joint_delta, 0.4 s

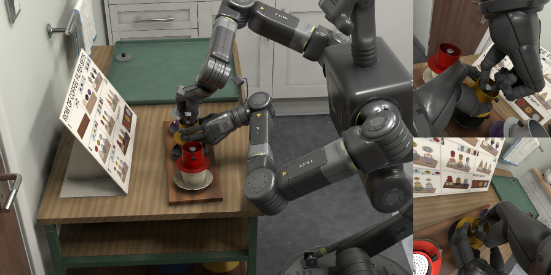R joints 122 24 -108 105 80 -101 130, 512 -133 141, 0 0 -100, 58 -81 0, 3, tips 12 35 124, 17 60 125, 7 45 62, -10 43 56, -22 42 51. L joints 66 -4 -82 102 -17 -109 154, 512 -132 118, 75 -52 -41, -56 -83 0, 50, tips 15 -13 124, 24 -78 125, 7 -79 125, -10 -43 56, -22 -42 51. Torso joints 178. Base. Camera 564 1388 1099, -6 -83 -56, -100 8 -2

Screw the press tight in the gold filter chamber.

R510497490498510505507497t514540477i508462476m500500500r500499501l500500500 L502499501500501499499485t502469493i498514497m499514497r499500500l501500501 T499 B500500500
